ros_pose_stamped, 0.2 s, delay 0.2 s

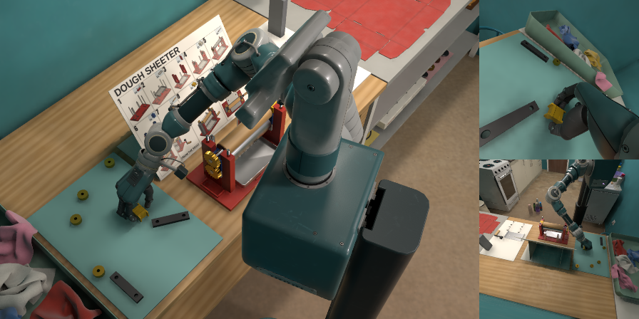R 503 -95 31, 2 5 -100, 34 94 5, 37, tips 15 20 125, 24 73 126, 6 73 126, -10 40 66, -21 39 60. Base. Camera -39 460 1220, 25 -55 -80, -91 -41 0
pose: {position: {x: 0.5031, y: -0.0953, z: 0.0310}, orientation: {x: 0.175, y: 0.984, z: 0.024, w: 0.005}}
gripper: {position: 0.0371}
thumb: {thumb_x: 0.0149, thumb_y: 0.0205, thumb_z: 0.1247}
index: {index_x: 0.0241, index_y: 0.0726, index_z: 0.1257}
middle: {middle_x: 0.0064, middle_y: 0.0725, middle_z: 0.1256}
ring: {ring_x: -0.0098, ring_y: 0.0404, ring_z: 0.0661}
little: {little_x: -0.0211, little_y: 0.0389, little_z: 0.0595}
base: {forward: 0.0000, left: 0.0000, turn_left: 0.000}

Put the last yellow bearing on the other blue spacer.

pose: {position: {x: 0.5032, y: -0.0953, z: 0.0311}, orientation: {x: 0.175, y: 0.984, z: 0.024, w: 0.005}}
gripper: {position: 0.0105}
thumb: {thumb_x: 0.0150, thumb_y: 0.0282, thumb_z: 0.1247}
index: {index_x: 0.0241, index_y: 0.0625, index_z: 0.1258}
middle: {middle_x: 0.0064, middle_y: 0.0634, middle_z: 0.1257}
ring: {ring_x: -0.0098, ring_y: 0.0405, ring_z: 0.0656}
little: {little_x: -0.0209, little_y: 0.0389, little_z: 0.0596}
base: {forward: 0.0000, left: -0.0002, turn_left: 0.000}
